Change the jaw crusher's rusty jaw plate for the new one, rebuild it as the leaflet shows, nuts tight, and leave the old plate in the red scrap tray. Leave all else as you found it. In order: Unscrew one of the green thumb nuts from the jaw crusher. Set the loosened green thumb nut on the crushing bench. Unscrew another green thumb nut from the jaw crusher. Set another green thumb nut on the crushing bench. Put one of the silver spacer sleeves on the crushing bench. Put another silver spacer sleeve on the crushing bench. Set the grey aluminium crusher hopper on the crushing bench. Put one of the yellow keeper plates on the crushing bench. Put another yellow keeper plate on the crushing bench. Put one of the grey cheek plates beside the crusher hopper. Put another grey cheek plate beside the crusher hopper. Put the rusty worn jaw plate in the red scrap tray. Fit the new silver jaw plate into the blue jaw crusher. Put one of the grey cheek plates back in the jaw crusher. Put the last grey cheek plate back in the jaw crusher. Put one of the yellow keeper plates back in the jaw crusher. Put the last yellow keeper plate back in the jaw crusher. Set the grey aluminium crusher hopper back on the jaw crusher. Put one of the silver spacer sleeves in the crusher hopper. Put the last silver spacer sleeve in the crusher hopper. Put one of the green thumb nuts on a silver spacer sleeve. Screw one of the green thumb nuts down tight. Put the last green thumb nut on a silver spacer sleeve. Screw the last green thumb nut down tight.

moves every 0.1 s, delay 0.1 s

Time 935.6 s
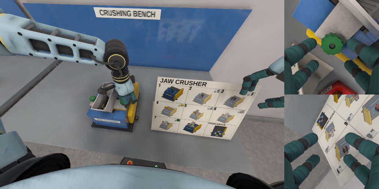C552 R589557294501600500459500591037t519474631i519526631m481526631r481474631e626536237 L482590314500600500448500586041t519528631i519472632m481472631r481528631e412512293

hold
Lt500494499i500506499m500506500r500494500
Lm500510500r500490500
Li500506500m500506500r500493500
Lt500496500i500505500m500505500r500495500
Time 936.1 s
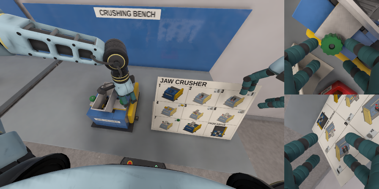C552 R589557294501600500459500591037t519474631i519526631m481526631r481474631e626536237 L482590314500600500448500586031t519523631i519476631m481478631r481522631e412512293

Lt500496500i500505500m500503500r500497500
Lt500499500i500505500
Lt500489496i500519493m500518493r500482493
Lt500477489i500536480m500534481r500466480
L499500499500503500500t500471484i500543471m500538473r500461472
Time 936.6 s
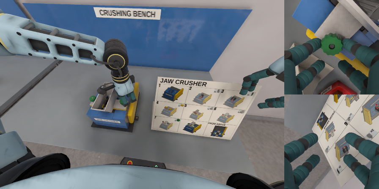C552 R589557294501600500459500591037t519474631i519526631m481526631r481474631e626536237 L482590314500600500448500586024t519520630i519480631m481489628r481511628e412512293

L500500497500515500500t500474487i500539476m500524483r500476483
L501499494500529500500t500475489i500538478m500522486r500478486
L501499492500540500500t500477490i500536479m500521487r500479487e498507504
L500499491501545500500t500478491i500535480m500520488r500480488
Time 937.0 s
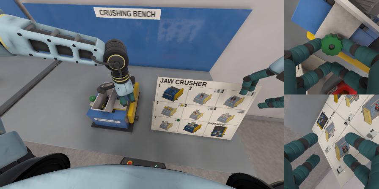C552 R589557294501600500459500591037t519474631i519526631m481526631r481474631e626536237 L483590313500600500466500594022t519519629i519481631m481495626r481505626e412513294

L500499491501547500500i500534482m500519489r500481489
L499499491501547500500t500479492i500533483m500518490r500482490e496509504
L498499491500547500500t500480492i500531484m500517490r500483490
L497499491500547500500t500481493i500529486m500515492r500485492
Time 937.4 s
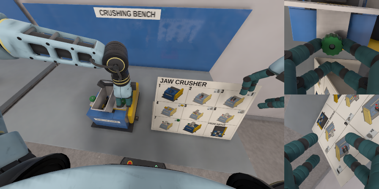C552 R589557294501600500459500591037t519474631i519526631m481526631r481474631e626536237 L483590311500600501519499598022t519520630i519481631m481495626r481505626e410516295

L495499492500547500500t500482493i500527487m500514492r500486492e493510501
L495499493500544500500t500483494i500526488m500512493r500488493
L495499495500531500500t500484494i500525489m500511494r500489494
L497499496500517500500t500484495i500524490
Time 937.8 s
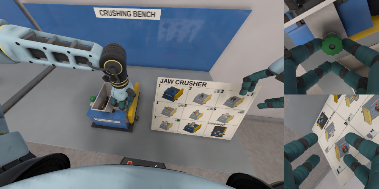C552 R589557294501600500459500591037t519474631i519526631m481526631r481474631e626536237 L481590309500600500566499575023t519520630i519481631m481494627r481505626e408519295

Lt500485495m500510495r500490495
Li500523490
hold
Li500522491m500509496r500491496
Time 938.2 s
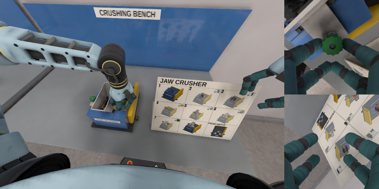C552 R589557294501600500459500591037t519474631i519526631m481526631r481474631e626536237 L481590308501600500573499568023t519520630i519481631m481494627r481505627e407519294

L500499500500492500500t500492498i500511496m500505498r500495498
L501500502500477500500t499500500i500501500m500500499r500500499e504498501
L503500504500464500500t500502500i500498500m500498500r500502500
L503500505500456500500t500504500i500496500m500496500r500504500
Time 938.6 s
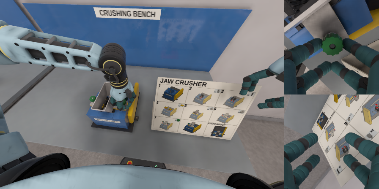C552 R589557294501600500459500591037t519474631i519526631m481526631r481474631e626536237 L482590309500600500558500582026t519522631i519480631m481493627r481507627e408518295

L502500506500454500500t500508500i500491500m500486502r500514502e507493500
L501499506500453500500t500509500m500484503r500517503
L499499507500453500500t500503500i500495500m500485503r500515503
L499499507501453500500m500490502r500510502e505493498
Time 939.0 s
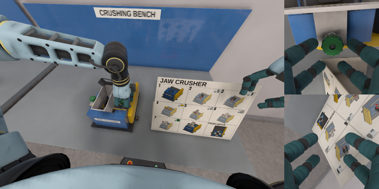C552 R589557294501600500459500591037t519474631i519526631m481526631r481474631e626536237 L483590311500600500508500600042t519530631i519472631m481479630r481521630e410515294

L498499507500453500500m500494501r500506501
L497499507500453500500
L497500505500462500500
L498500503500476500500
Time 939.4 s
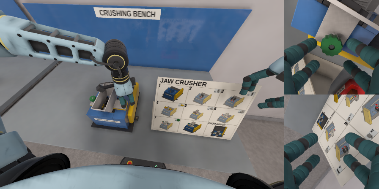C552 R589557294501600500459500591037t519474631i519526631m481526631r481474631e626536237 L482590314500600500457500590040t519528631i519472631m481473631r481527631e412512293

Le501500501
hold
Lm500499501
hold
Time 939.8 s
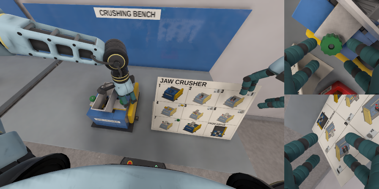C552 R589557294501600500459500591037t519474631i519526631m481526631r481474631e626536237 L482590315500600500448500585040t519528631i519472631m481472631r481527631e412512293

Lt500495500i500506500m500505500r500495500
Lt500497500i500505499m500505499r500496500
Lt500486496i500522493m500522493r500479494
Lt500496500i500505500m500505500r500496500
Lt500497501i500498501m500502501r500498501
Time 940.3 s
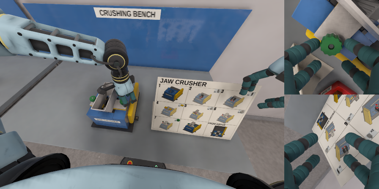C552 R589557294501600500459500591037t519474631i519526631m481526631r481474631e626536237 L482590314500600500448500586025t519521629i519480630m481484629r481517629e412512293

Lt500494499i500512497m500506499r500493499
Lt500480492i500532484m500527486r500473486
Lt500470483i500546468m500541470r500459470
L499500499501502500500t500472485i500543471m500531477r500469477
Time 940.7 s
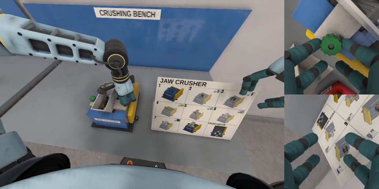C552 R589557294501600500459500591037t519474631i519526631m481526631r481474631e626536237 L482590314500600500448500586023t519519630i519480630m481495626r481505626e412512293

L500499496501515500500t500473487i500542474m500526482r500474482
L502499494500530500500t500475488i500540476m500524484r500476484
L502499492500541500500t500476489i500538478m500523486r500478486e498508505
L502499491500545500500t500479491i500534482m500519489r500482489
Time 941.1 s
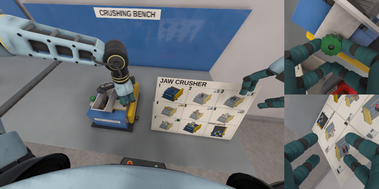C552 R589557294501600500459500591037t519474631i519526631m481526631r481474631e626536237 L482590313500600500467500594022t519519629i519481630m481495626r481505626e412513294

L500499490500546500500t499478490i500535480m500520487r500480487
L499499490500546500500t499479491i500534482m500519488r500481488e495509503
L498499490500547500500i500533483m500518489r500482489
L497499491500547500500t500480492i500532484m500517490r500483490
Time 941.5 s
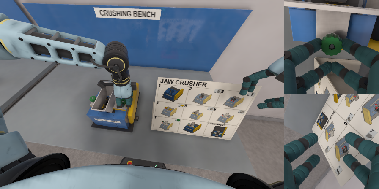C552 R589557294501600500459500591037t519474631i519526631m481526631r481474631e626537237 L483590311500600500519500598022t519519630i519481630m481495626r481505626e410516294

L496499491500547500500e493510501
L496499492500544500500i500530485m500516491r500484491
L496499494500531500500t500481492m500515491
L497499496500517500500t500481493i500529486m500515492r500485492
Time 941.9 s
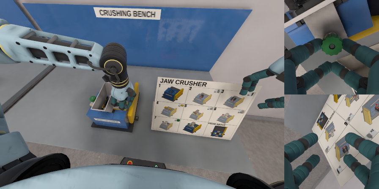C552 R589557294501600500459500591037t519474631i519526631m481526631r481474631e626536237 L482590309500600500566500575022t519519630i519481630m481495626r481505626e408518295

Lt500482493i500528487m500514492r500486492
L499499498
Li500527488m500513493r500487493
Li500526488
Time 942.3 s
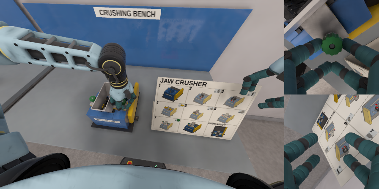C552 R589557294501600500459500591037t519474631i519526631m481526631r481474631e626536237 L481590308500600500573500568022t519520630i519481630m481495626r481505626e408519295

L500500500500491500500t500491497i500514495m500506497r500494497
L502500501500477500500t500501500i500500499m500501500r500500499e504498502
L503500503500464500500t500502500i500498500m500498500r500502500
L503500505500456500500t500504500i500496500m500496500r500504500
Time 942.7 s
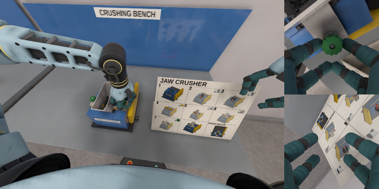C552 R589557294501600500459500591037t519474631i519526631m481526631r481474631e626536237 L482590309500600500558500581027t519522630i519480630m481493627r481507627e409518295

L502500506501453500500t500508500i500492500m500486502r500513502e506493499
L501499506501453500500t499509500i500491500m500483503r500516503
L499499506500453500500t499504500i500495500m500484503r500515503
L498499506500453500500t499499501r500510503e504492498
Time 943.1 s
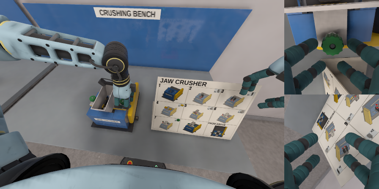C552 R589557294501600500459500591037t519474631i519526631m481526631r481474631e626536237 L483590311500600500508500600043t519530630i519472631m481479629r481521629e411515294

L498499506500453500500t500498501m500494502r500506502
L497499507500453500500r500504501
L497499505500462500500e502495497
L497499503501476500500m500499500
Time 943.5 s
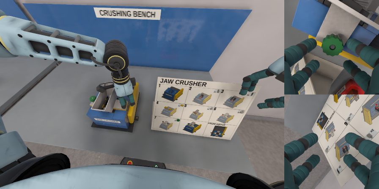C552 R589557294501600500459500591037t519474631i519526631m481526631r481474631e626536237 L482590314500600500457500590041t519528631i519472631m481473631r481527631e412513293

hold
hold
L499500499
hold
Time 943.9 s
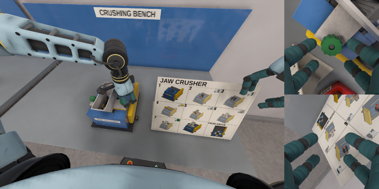C552 R589557294501600500459500591037t519474631i519526631m481526631r481474631e626536237 L482590314499600501448499585041t519528631i519472631m481472631r481528631e412512293

Lt500494500i500505500m500505500r500494500
Lt500489500i500511500r500490500
Lt500495500m500505500r500495500
Lt500495500i500504500m500505500r500495500
Lt500500499i500499500m500505500r500497500
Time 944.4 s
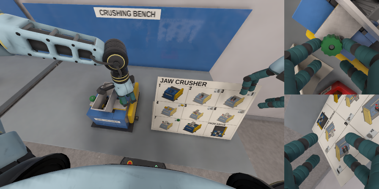C552 R589557294501600500459500591037t519474631i519526631m481526631r481474631e626536237 L482590314499600501448499586027t519521631i519479631m481478631r481521631e412512293

Lt500499500i500501500m500501500r500499500
Lt500487495i500520493m500518493r500482493
Lt500475489i500537481m500533482r500467482
L500500499500502500500t500470484i500543472m500539474r500462474
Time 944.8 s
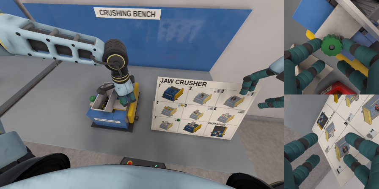C552 R589557294501600500459500591037t519474631i519526631m481526631r481474631e626536237 L482590314499600501448499586023t519519630i519481631m481493626r481506626e412512293

L501499497500515500500t500474487i500538477m500522485r500478485
L502499495500530500500t500477490i500535481m500518490r500482490
L502499493500541500500t500479491i500532484m500515492r500485492e497508504
L501499492500545500500t500481493i500530486m500513494r500487494
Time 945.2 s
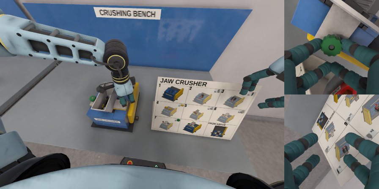C552 R589557294501600500459500591037t519474631i519526631m481526631r481474631e626536237 L482590313500600501473499596022t519519630i519481631m481494626r481505626e412513294

L500499492500546500500t500482493i500528487m500511494r500489494
L499499492500547500500t500483494i500526488m500509495r500491495e495509504
L498499492500547500500t500485494i500524490m500508496r500493496
L497500492500547500500t500486495i500522491m500506497r500494497
